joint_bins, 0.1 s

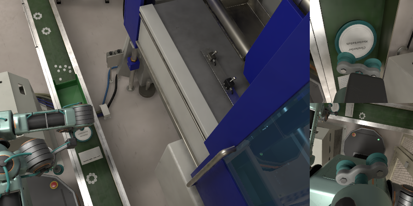R joints 165 18 88 104 77 -68 165, 278 -34 787, 10 14 -99, 42 -91 -8, 40. L joints 85 -9 -25 111 -16 46 84, 402 355 89, 39 12 -91, 91 -23 36, 40. Torso joints 515. Camera 355 -349 1723, 29 38 -88, 91 -39 13

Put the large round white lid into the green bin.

128 128 128 128 128 128 128 255 128 127 128 124 129 118 129 255 128
